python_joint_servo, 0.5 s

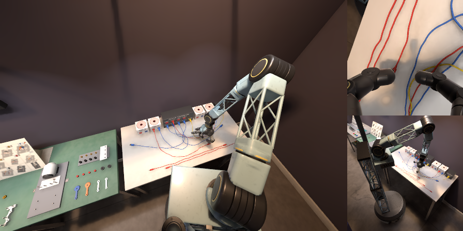R joints 20 60 20 118 -54 24 -3, 526 -23 993, -20 -1 -98, 65 75 -14, 31, tips 0 -28 157, 30 123 159, 0 26 160, -30 125 157. Torso joints 849. Base. Head 6 53. Camera 14 209 1993, 60 6 -80, 10 -100 0
arm.servo_j([0.354, 1.052, 0.353, 2.065, -0.949, 0.424, -0.050])
arm.gripper.move(0.031)
arm.move_thumb(0.000, -0.028, 0.157)
arm.move_index(0.030, 0.123, 0.159)
arm.move_middle(0.000, 0.026, 0.160)
arm.move_ring(-0.030, 0.125, 0.157)
torso.move(0.849)
base.move(0.000, 0.000, 0.000)
head.move(0.098, 0.921)

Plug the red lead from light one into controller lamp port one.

arm.servo_j([0.129, 1.044, 0.033, 2.128, -1.093, 0.079, 0.290])
arm.move_index(0.030, 0.125, 0.156)
arm.move_middle(0.000, 0.027, 0.160)
